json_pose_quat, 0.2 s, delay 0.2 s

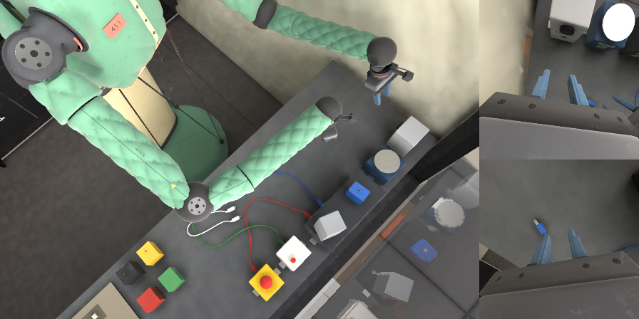R 777 93 81, 6 5 -100, 63 -78 0, 34. L 907 261 172, 32 -12 -94, -34 -94 0, 36. Base. Camera 825 -440 1336, -22 24 -95, 89 44 -9
{"right": {"position": [0.777, 0.093, 0.081], "rotation": [0.011, -0.942, -0.334, -0.037], "gripper": 0.034}, "left": {"position": [0.907, 0.261, 0.172], "rotation": [0.031, 0.970, -0.171, 0.169], "gripper": 0.036}, "base": [0.000, 0.000, 0.000]}

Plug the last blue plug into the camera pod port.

{"right": {"position": [0.762, 0.150, 0.060], "rotation": [0.000, -0.886, -0.464, 0.000]}}
